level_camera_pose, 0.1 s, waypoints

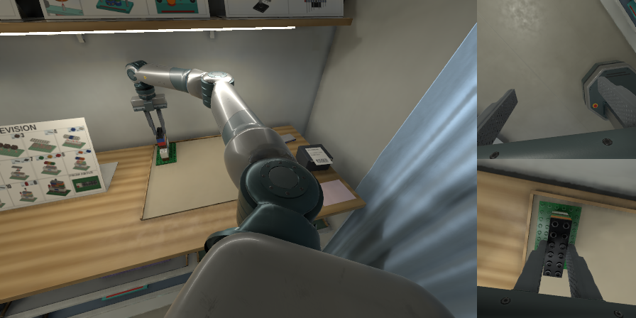R -373 444 705, -1 100 0, 96 1 29, 31. L -569 156 -416, 0 100 0, 30 0 95, 128. Base. Head -72 41. Camera 580, 0 66 75, 100 0 0
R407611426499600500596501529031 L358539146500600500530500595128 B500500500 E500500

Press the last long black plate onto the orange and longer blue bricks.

R407611426500600500596500528000 L357539147500600500530500595128 E501500
